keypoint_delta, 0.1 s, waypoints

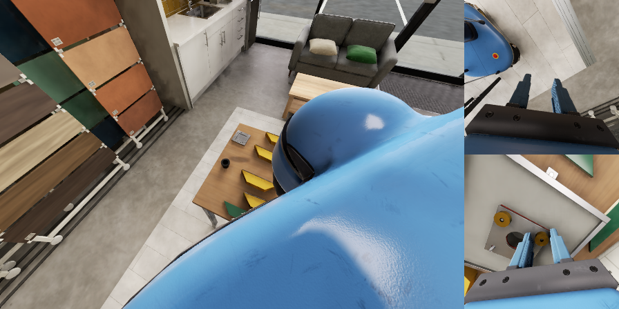R 569 770 376, 0 100 0, 27 0 -96, 34. L -440 824 -375, 0 100 0, -95 0 -33, 40. Base. Camera 854, 0 84 54, 100 0 0

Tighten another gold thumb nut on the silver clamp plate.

R500500500509501467491501532 L499500500501500501501500500 B500500500
